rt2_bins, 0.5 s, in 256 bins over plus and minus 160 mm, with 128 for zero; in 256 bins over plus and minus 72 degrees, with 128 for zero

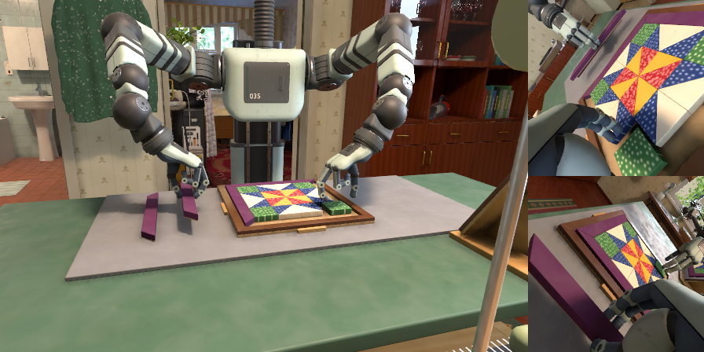R 512 -230 55, 1 0 -100, -13 99 0, 20, tips 13 23 104, 20 55 105, 5 55 105, -8 34 50. L 550 97 53, 1 0 -100, -13 99 0, 57, tips 13 -4 105, 20 -73 105, 6 -73 105, -9 -34 52. Base. Camera 1228 -172 297, -95 14 -28, 15 99 1

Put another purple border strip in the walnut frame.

0 117 225 130 129 127 127 239 128 128 128 128 128 128 128 128 128 128 129 126 91 192 160 128 129 164 79 128 128 128 128 128 128 128 128 128 128 128 129 128 128 128
